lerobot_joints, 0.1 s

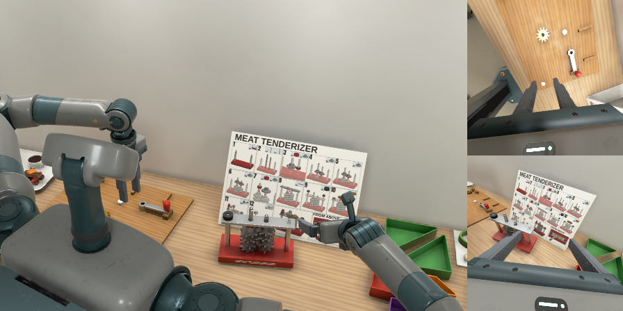R joints 97 77 -100 128 -111 31 -156, 608 -273 228, 65 53 -54, 63 -78 0, 128. L joints 100 58 -92 126 -82 92 -23, 481 281 185, 0 -1 -100, 100 -3 0, 44. Torso joints 729. Base. Camera -460 -565 1169, 73 39 -57, 49 -87 2
{"right_j1.pos": 96.8, "right_j2.pos": 76.7, "right_j3.pos": -100.2, "right_j4.pos": 127.9, "right_j5.pos": -110.9, "right_j6.pos": 31.2, "right_j7.pos": -156.3, "right_grip.pos": 100, "left_j1.pos": 100.0, "left_j2.pos": 57.6, "left_j3.pos": -91.9, "left_j4.pos": 126.1, "left_j5.pos": -81.9, "left_j6.pos": 91.6, "left_j7.pos": -23.4, "left_grip.pos": 34, "t1.pos": 728.8, "forward.pos": 0.0, "left.pos": 0.0, "turn_left.pos": 0.0}

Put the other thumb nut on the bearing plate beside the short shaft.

{"right_j1.pos": 96.8, "right_j2.pos": 76.7, "right_j3.pos": -100.2, "right_j4.pos": 127.9, "right_j5.pos": -111.0, "right_j6.pos": 31.3, "right_j7.pos": -156.2, "right_grip.pos": 100, "left_j1.pos": 98.4, "left_j2.pos": 66.8, "left_j3.pos": -92.6, "left_j4.pos": 128.5, "left_j5.pos": -84.4, "left_j6.pos": 91.9, "left_j7.pos": -23.6, "left_grip.pos": 34, "t1.pos": 728.8, "forward.pos": -0.1, "left.pos": 0.0, "turn_left.pos": 0.0}
